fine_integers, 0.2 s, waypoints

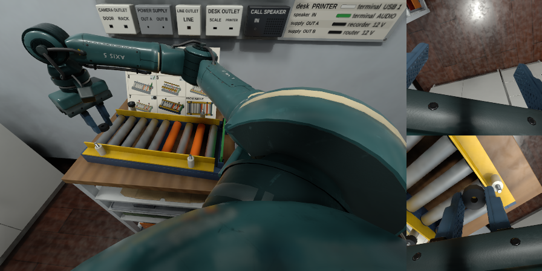R 507 -175 162, 0 0 -100, -6 100 0, 27. L 433 341 257, 0 0 -100, 0 100 0, 110. Base. Head -56 45. Camera 75 -67 453, 40 -58 -71, -83 -56 0
50670,-17546,16221,970,-31353,52,2689,43330,34068,25673,34,31401,-11,11000,0,0,0,-9706,7857

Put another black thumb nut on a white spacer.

52511,-14589,16421,3162,-31285,-17,1636,43292,34033,25674,28,31405,-20,11000,-2,-2,1,-9678,7856
